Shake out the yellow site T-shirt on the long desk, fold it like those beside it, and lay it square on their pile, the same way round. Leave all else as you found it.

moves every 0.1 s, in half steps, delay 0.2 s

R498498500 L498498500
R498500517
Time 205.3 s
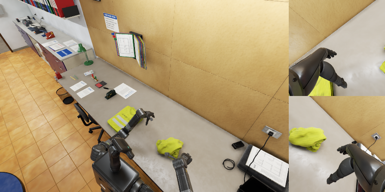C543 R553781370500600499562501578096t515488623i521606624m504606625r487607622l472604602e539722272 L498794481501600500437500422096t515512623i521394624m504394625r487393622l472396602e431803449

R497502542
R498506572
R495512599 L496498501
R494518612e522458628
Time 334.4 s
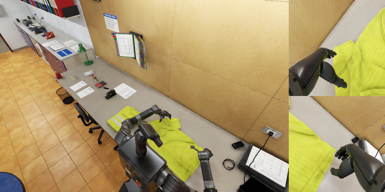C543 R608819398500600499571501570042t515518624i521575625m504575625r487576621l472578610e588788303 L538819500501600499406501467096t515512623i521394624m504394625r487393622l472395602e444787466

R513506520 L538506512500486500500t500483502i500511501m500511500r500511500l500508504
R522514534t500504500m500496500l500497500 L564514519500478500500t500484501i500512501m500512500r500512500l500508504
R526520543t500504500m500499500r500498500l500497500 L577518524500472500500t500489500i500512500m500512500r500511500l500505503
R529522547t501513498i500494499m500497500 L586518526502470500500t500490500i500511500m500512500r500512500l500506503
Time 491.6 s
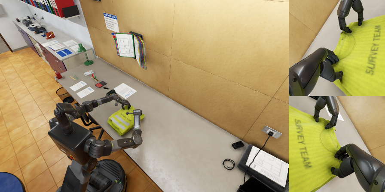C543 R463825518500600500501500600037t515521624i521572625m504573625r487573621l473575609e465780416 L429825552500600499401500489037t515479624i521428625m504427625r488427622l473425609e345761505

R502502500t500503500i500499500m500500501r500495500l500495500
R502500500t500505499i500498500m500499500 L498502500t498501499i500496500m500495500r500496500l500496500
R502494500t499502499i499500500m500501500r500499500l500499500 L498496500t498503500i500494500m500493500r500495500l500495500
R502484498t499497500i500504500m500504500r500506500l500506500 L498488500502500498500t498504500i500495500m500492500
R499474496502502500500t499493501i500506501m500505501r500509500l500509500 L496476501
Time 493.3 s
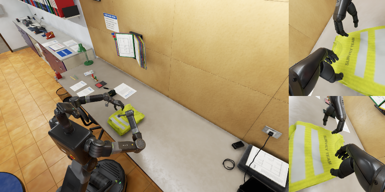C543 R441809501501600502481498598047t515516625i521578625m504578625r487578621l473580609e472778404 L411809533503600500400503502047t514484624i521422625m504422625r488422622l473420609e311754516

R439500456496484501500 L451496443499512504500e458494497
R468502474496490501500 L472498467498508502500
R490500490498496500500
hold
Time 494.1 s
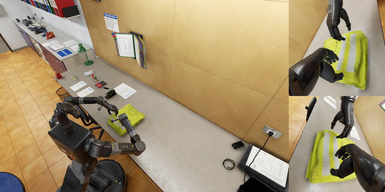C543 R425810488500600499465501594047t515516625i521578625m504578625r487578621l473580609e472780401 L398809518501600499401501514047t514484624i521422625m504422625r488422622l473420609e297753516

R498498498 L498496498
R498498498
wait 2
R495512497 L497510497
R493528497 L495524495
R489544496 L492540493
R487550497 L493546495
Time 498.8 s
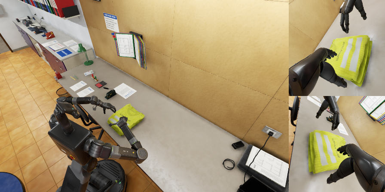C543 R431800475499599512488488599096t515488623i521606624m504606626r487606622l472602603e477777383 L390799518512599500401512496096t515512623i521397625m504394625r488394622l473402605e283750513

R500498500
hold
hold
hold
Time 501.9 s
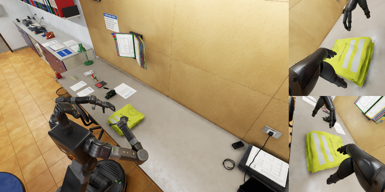C543 R433797474499599513492487599096t515487623i521605625m504606626r487607622l472604602e478776381 L389796518514599500401514494096t515512623i521394624m504394625r487393622l472396602e281750512

B462500500
B451500500
B444500500
B440500501
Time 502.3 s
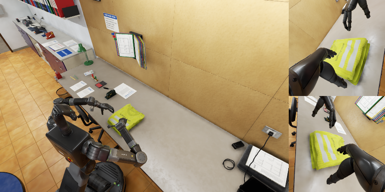C543 R430798469499599513492487599096t515487623i521605625m504606626r487607622l472604602e473776373 L386797513514599500401514493096t515512623i521394624m504394625r487393622l472396602e276750504

B438500501
B440500500
B447500500
B455500500
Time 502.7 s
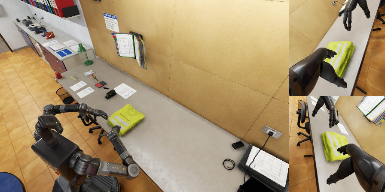C543 R415797444499599513492487599096t515487623i521605625m504606626r487607622l472604602e460776351 L372796488514599500401514493096t515512623i521394624m504394625r487393622l472396602e263750482

B467500500
R503502505 B479500500
hold
hold
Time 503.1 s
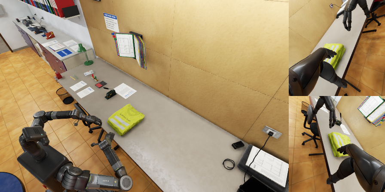C543 R405797426500599514492486599096t515487623i521605625m504606626r487607622l472604602e451776334 L361796470515599501401515493096t515512623i521394624m504394625r487393622l472396602e254750465

hold
hold
hold
hold
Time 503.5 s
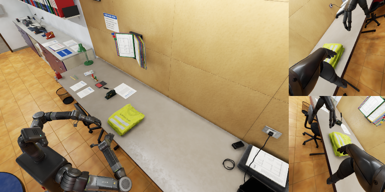C543 R405797426499599513492487599096t515487623i521605625m504606626r487607622l472604602e450776333 L361797470514599500401514493096t515512623i521394624m504394625r487393622l472396602e253750464

hold
hold
hold
hold
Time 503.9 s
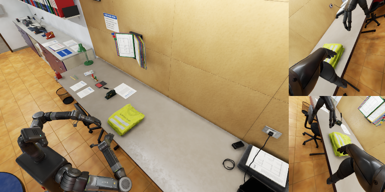C543 R404797425499599513492487599096t515487623i521605625m504606626r487607622l472604602e450776333 L361796469514599500401514493096t515512623i521394624m504394625r487393622l472396602e253750464

hold
hold
hold
hold
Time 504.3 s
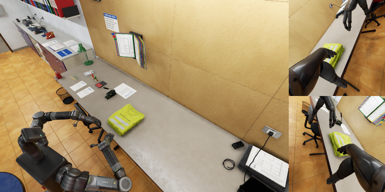C543 R404797425499599513492487599096t515487623i521605625m504606626r487607622l472604602e450776333 L361796470514599500401514493096t515512623i521394624m504394625r487393622l472396602e253750464

hold
hold
hold
hold
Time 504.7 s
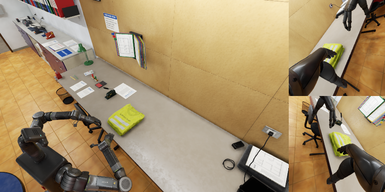C543 R404797425499599513492487599096t515487623i521605625m504606626r487607622l472604602e450776333 L361796470514599500401514493096t515512623i521394624m504394625r487393622l472396602e253750464

hold
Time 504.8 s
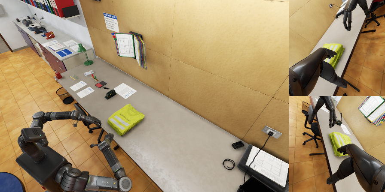C543 R404797425499599513492487599096t515487623i521605625m504606626r487607622l472604602e450776333 L361796470514599500401514493096t515512623i521394624m504394625r487393622l472396602e253750464

hold
hold
hold
hold
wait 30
done
